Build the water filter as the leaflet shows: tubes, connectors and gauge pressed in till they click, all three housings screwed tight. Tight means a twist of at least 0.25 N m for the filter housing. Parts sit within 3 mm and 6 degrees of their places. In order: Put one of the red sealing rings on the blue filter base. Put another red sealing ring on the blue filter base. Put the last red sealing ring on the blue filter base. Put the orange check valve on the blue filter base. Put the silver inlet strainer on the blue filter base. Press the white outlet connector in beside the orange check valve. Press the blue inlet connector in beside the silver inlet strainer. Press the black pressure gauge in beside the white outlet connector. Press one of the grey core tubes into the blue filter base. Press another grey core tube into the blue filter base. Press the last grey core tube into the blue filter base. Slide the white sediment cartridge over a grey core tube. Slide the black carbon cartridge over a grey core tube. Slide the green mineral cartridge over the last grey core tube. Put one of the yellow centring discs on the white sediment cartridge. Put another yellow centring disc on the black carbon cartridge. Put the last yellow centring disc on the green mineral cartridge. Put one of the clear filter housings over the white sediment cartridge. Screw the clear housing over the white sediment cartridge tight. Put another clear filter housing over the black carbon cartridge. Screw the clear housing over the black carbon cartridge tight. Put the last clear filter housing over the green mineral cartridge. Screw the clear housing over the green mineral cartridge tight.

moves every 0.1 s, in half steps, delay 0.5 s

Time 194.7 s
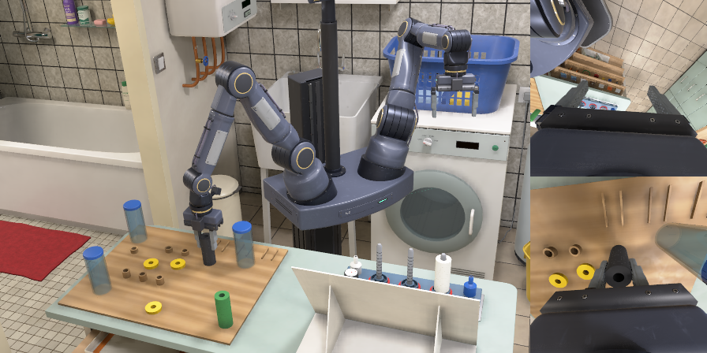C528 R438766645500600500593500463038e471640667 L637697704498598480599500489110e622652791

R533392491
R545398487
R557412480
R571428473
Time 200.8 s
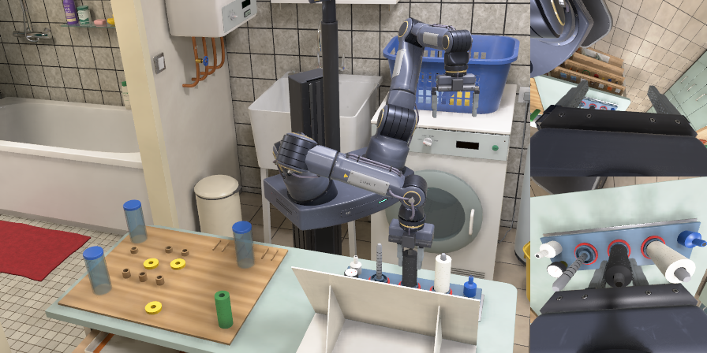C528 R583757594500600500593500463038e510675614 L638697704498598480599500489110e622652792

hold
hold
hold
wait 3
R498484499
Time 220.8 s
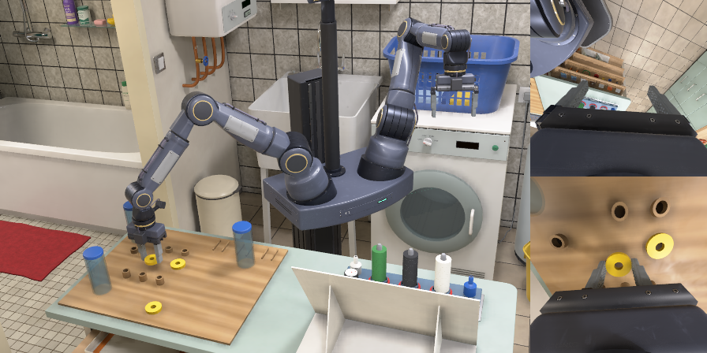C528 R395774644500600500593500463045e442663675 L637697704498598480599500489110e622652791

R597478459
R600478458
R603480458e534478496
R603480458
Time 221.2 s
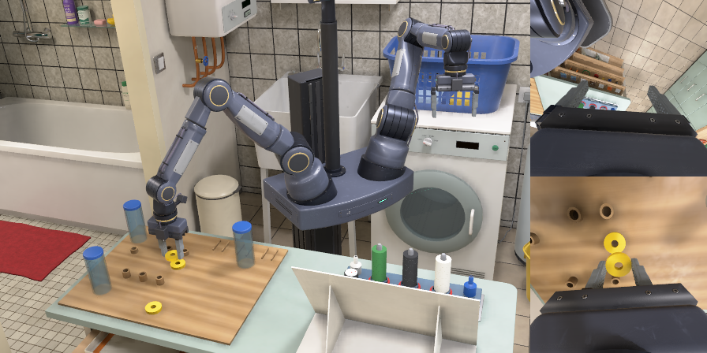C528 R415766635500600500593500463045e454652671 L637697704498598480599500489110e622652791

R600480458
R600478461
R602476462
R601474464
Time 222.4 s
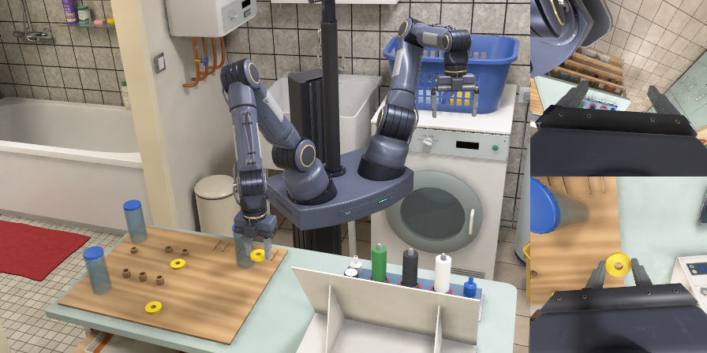C528 R485751608500600500593500463045e475639665 L637697704498598480599500489110e622652791

R601476478e518518452
R604478481
R606476482
R602476484
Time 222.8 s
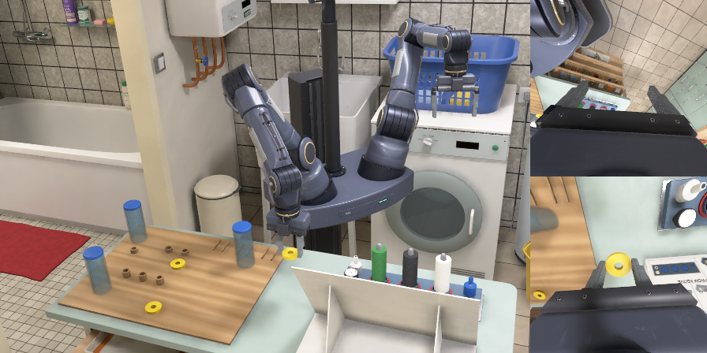C528 R505747602500600500593500463045e475641659 L637697704498598480599500489110e622652791

R602478484
R604480485
R605480486e557528447
R605478486e561530452
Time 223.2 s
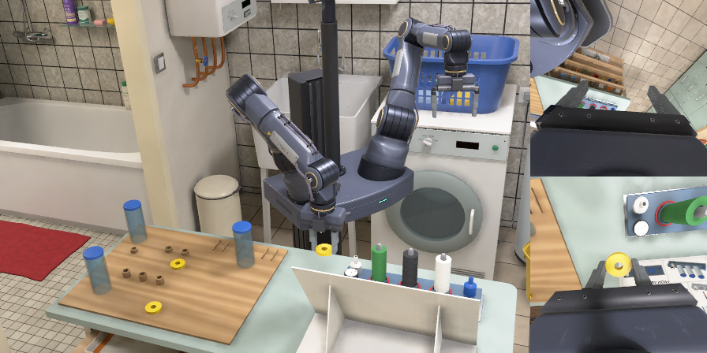C528 R528742597500600500593500463045e479646648 L637697704498598480599500489110e622652791

R608476486e572530457
R608476486
R607476487
R605482486
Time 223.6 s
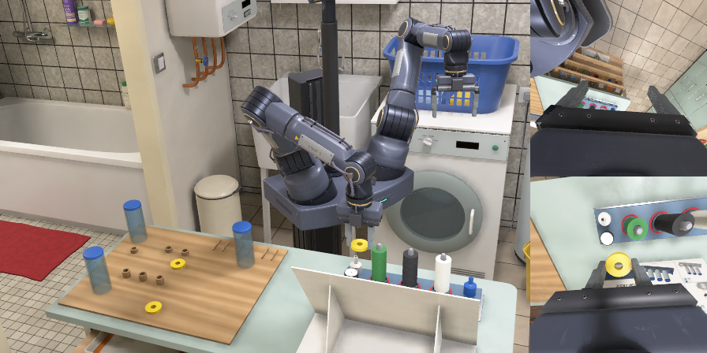C528 R552737593500600500593500463045e490650636 L637697704498598480599500489110e622652791

R604490485
R593506487
R582528490
R555538493
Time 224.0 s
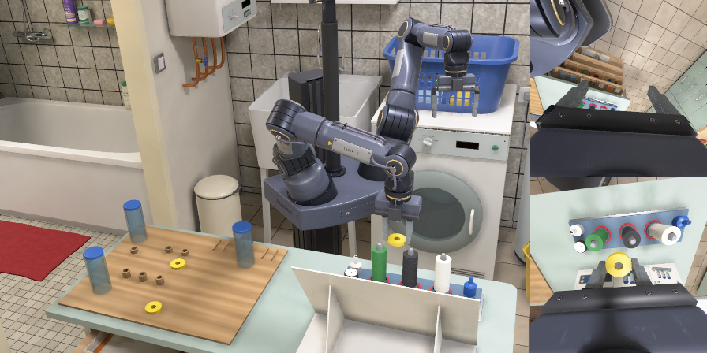C528 R579732590500600500593500463045e511659625 L638697704498598480599500489110e622652791

R524536497e523530487
R503524499
R496512499
R497502501
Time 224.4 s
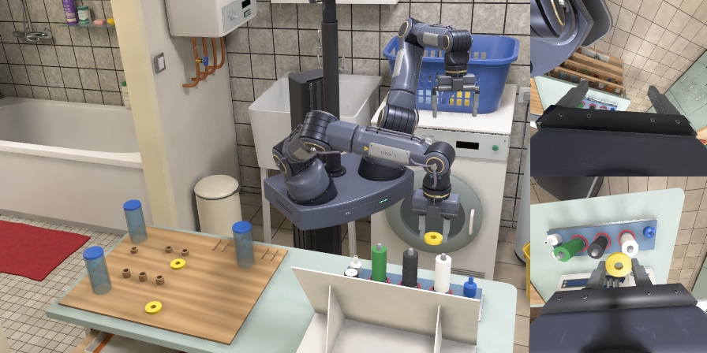C528 R600733587500600500593500463045e530667622 L638697704498598480599500489110e622652792

hold
R498500503
hold
hold
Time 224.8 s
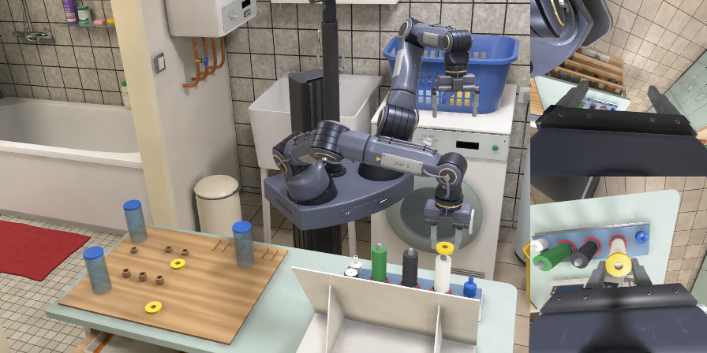C528 R603739586500600500593500463045e533671621 L638697704498598480599500489110e622652792

R497498501
hold
R494498501
hold
R494498501
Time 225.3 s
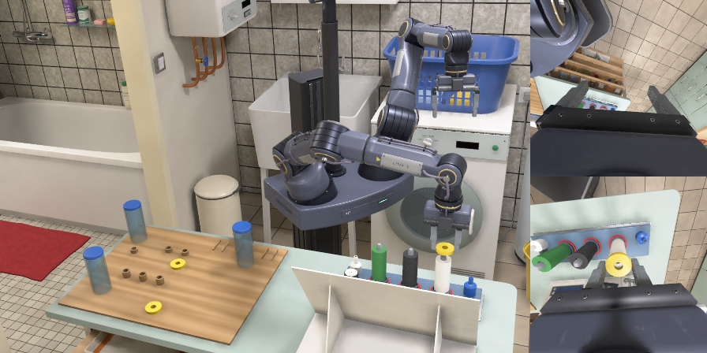C528 R603739586500600500593500463045e533671621 L638697704498598480599500489110e622652792

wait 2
R499506502
R499516502
R497524501
R497524501
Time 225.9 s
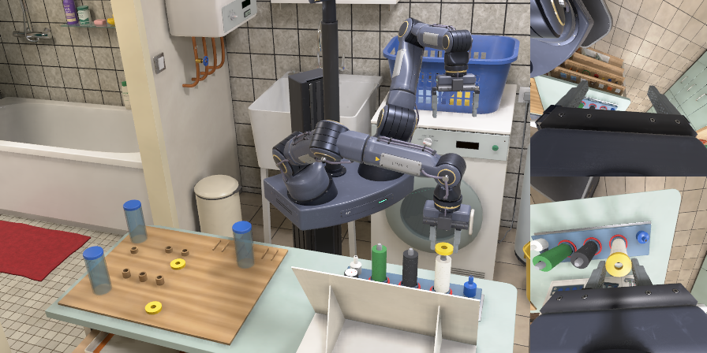C528 R603739586500600500593500463045e532671620 L638697704498598480599500489110e622652792

R499522502
R498518503
R499508502
hold
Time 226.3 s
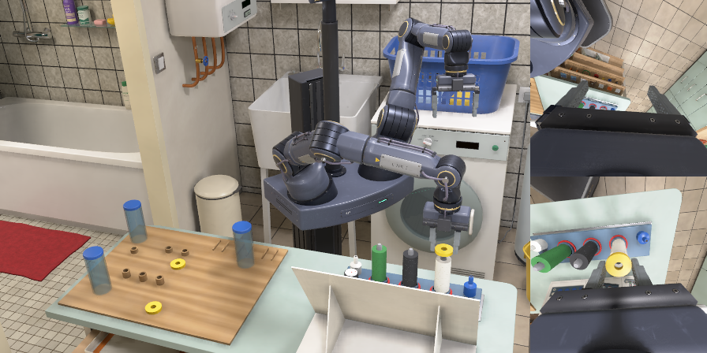C528 R603741586500600500593500463045e533671620 L638697704498598480599500489110e622652792

hold
R497500501500500500517
hold
hold
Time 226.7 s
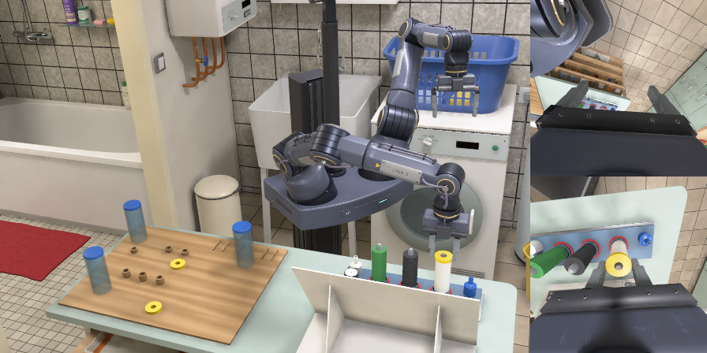C528 R603746586500600500593500463045e533673619 L638697704498598480599500489110e622652792

R499500502
hold
hold
hold
R497484501
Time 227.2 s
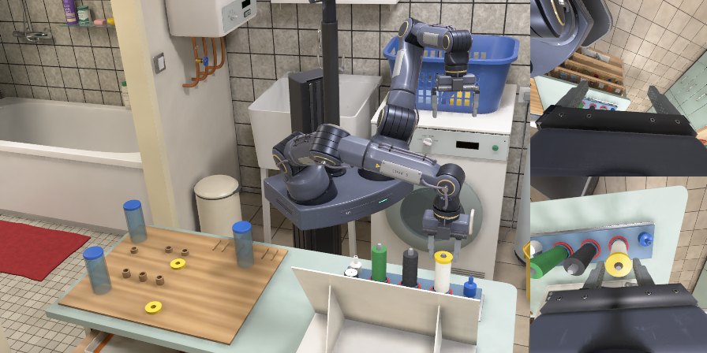C528 R603747586500600500593500463058e533673619 L638697704498598480599500489110e622652792

R496466499
R484446502
R466438504
R436452503
R405474502e416464507
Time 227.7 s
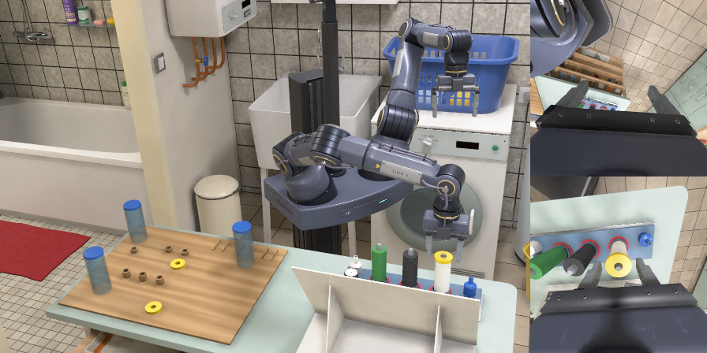C528 R603746586500600500593500463062e533673620 L638697704498598480599500489110e622652792

R391496504e406470507
R390508506
R395514507
R396514508
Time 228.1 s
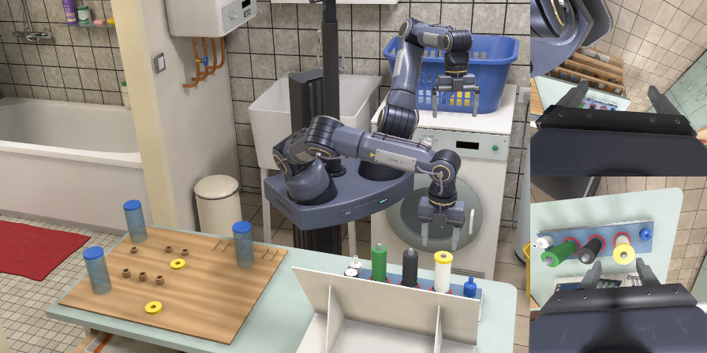C528 R595734586500600500593500463062e526665622 L638697704498598480599500489110e622652792

R396514505
R390514503e428482532
R392516507
R395516509
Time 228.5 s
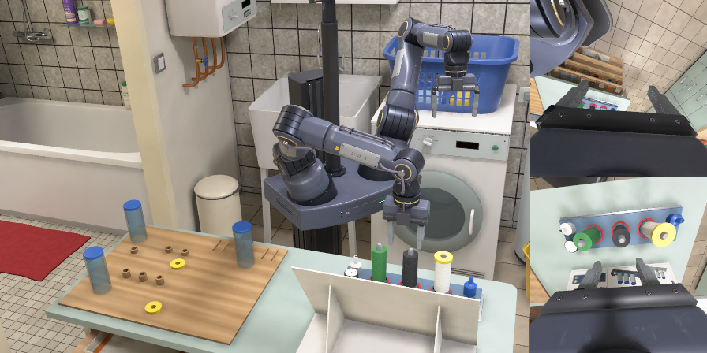C528 R571735587500600500593500463062e505658625 L637697704498598480599500489110e622652791

R392516510
R396514508
R393514505
R396514505e460490538
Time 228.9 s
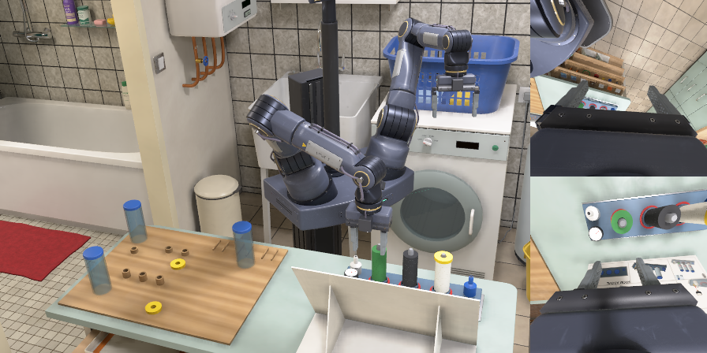C528 R551738588500600500593500463062e493655631 L637697704498598480599500489110e622652791

R393516505
R390518506
R391516504
R397512503
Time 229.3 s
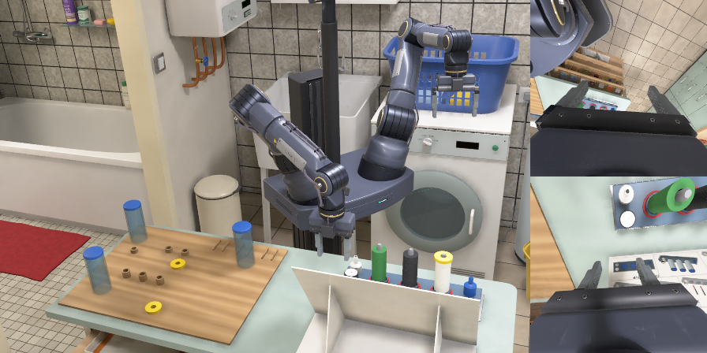C528 R525743589500600500593500463062e480649643 L637697704498598480599500489110e622652791

R395512502
R394516504e473506518
R394516504e471510514
R396516505e473512511
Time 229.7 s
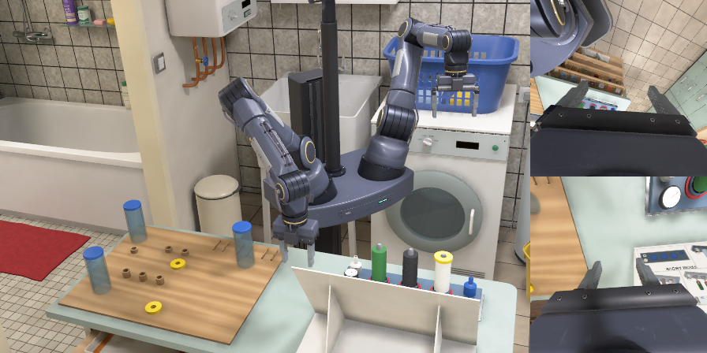C528 R504746590500600500593500463062e474648649 L637697704498598480599500489110e622652791

R396516505
R395516507
R393516505
R394516504
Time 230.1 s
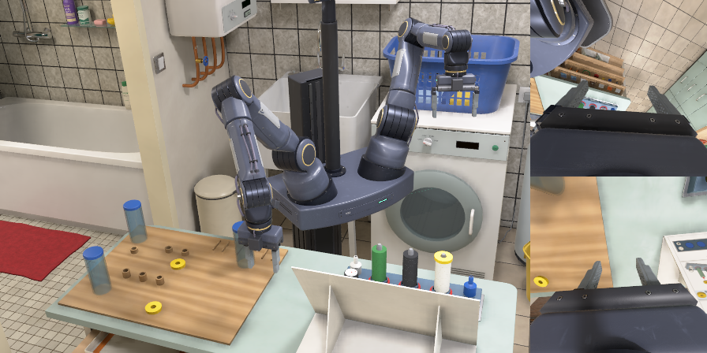C528 R480750590500600500593500463062e469648654 L637697704498598480599500489110e622652791

R394516504
R393518505e460538499
R396518505e457542500
R396518505e461544498
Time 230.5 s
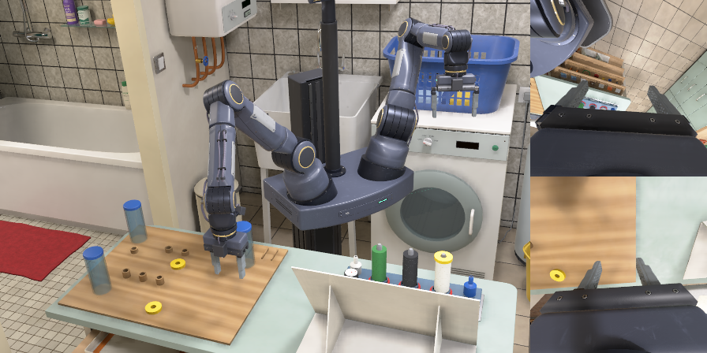C528 R454754591501600500593500463062e461652656 L637697704498598480599500489110e622652791

R397518503e464550493
R397524503e463558490
R410530502e465562488
R427534502
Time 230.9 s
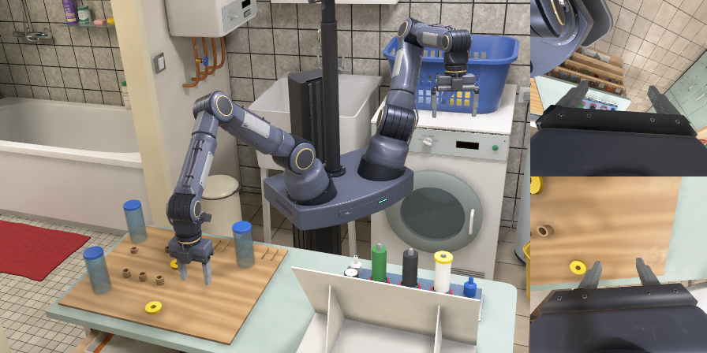C528 R430758592501600500593500463062e452660656 L637697704498598480599500489110e622652791

R456532502
R484526502
R499516502
R502506501
